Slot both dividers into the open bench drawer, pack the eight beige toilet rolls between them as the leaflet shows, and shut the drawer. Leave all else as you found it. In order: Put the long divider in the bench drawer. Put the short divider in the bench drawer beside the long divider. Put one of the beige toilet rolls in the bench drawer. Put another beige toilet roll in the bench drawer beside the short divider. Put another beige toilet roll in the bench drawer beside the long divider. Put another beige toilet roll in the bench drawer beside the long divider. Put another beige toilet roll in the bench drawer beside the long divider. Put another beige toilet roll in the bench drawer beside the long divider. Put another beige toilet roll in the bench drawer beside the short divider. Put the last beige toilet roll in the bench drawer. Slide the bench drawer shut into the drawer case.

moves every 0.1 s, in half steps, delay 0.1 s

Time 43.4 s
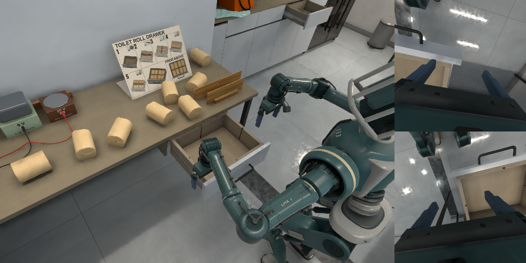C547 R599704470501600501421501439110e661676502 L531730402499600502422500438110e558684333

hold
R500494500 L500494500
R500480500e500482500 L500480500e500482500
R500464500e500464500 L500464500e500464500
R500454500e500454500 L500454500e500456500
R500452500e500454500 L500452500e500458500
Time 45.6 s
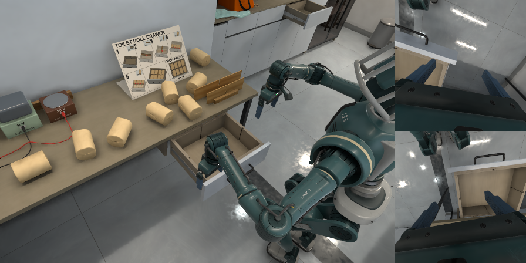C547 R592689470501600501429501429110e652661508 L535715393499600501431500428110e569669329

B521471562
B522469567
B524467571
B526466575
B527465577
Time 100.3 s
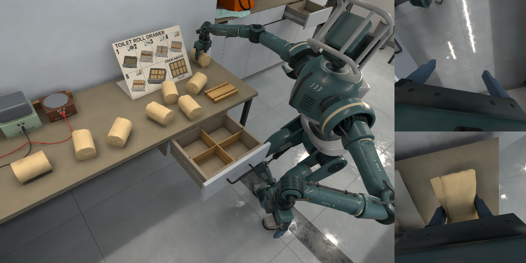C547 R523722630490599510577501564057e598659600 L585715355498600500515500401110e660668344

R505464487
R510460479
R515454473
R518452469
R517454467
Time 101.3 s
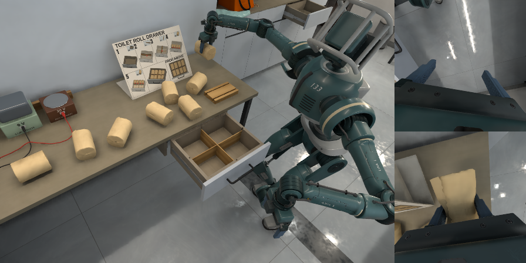C547 R529703619490599510577501564057e609655605 L585715355498600500515500401110e660668344

hold
hold
R507498481
R514498459502500499500
R521498438
R529500421501502497500
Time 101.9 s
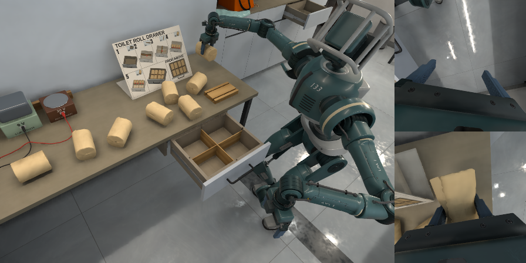C547 R531703613490599511577501564057e610655606 L585715355498600500515500401110e659668344

R531502409501502497500
R531502407501500497500
R531500407501500497500e503494501
R534500407501502497500
R533500406501502497500
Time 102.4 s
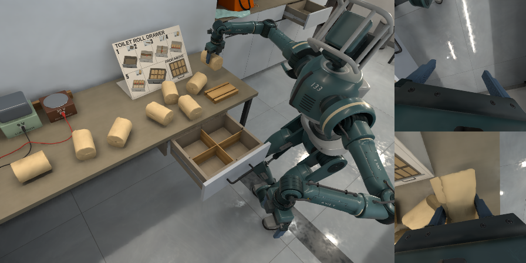C547 R541703585492599512577498563057e613655607 L585715355498600500515500401110e660667344

R531502407501500497500
R531502407501500497500
R532502408501500497500e468490485
R532500408501500497500 Le500506500
R532500408501502497500e458488477
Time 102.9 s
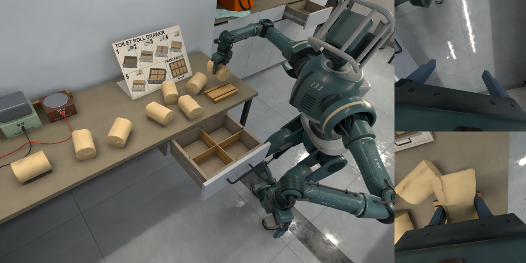C547 R549703560494599514578496563057e606654604 L585715355498600500515500401110e660667344

R532500408502502496500
R532498408
R532502408501500497500
R531500409499500496500e440486454
R531504409501500497500 Le500504500
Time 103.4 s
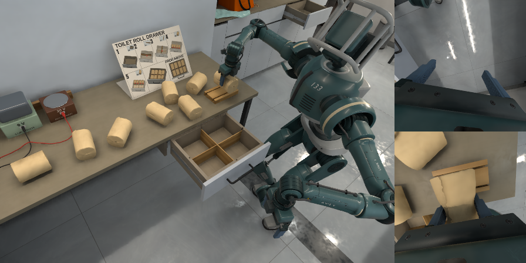C547 R558703534497599515578493562057e591651594 L585715355498600500515500401110e660667344

R532508411502502496500e440490439
R528512413 Le500506500
R526510413501500497500
R527514414501500497500
R527514414502502496500
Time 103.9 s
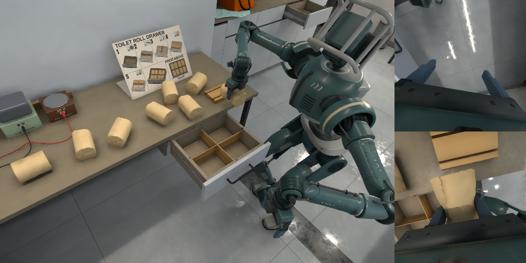C547 R565706512499598517578490561057e578648580 L585715355498600500515500401110e659668344

R525512416502500496500
R527512414501500497500
R528514416501502497500
R528516416502502496500
R526516417
